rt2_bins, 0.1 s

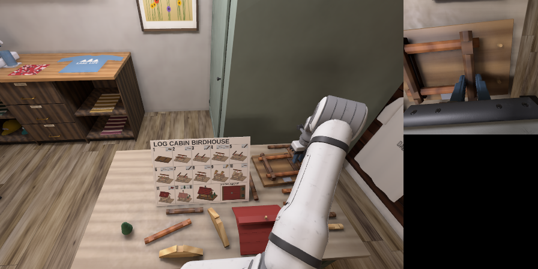R 588 -373 78, 0 0 -100, 7 -100 0, 19. Base. Head -4 42. Camera 8 145 793, 75 -5 -66, -6 -100 0

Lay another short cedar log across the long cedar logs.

0 129 128 127 128 128 128 232 128 128 128 128 128
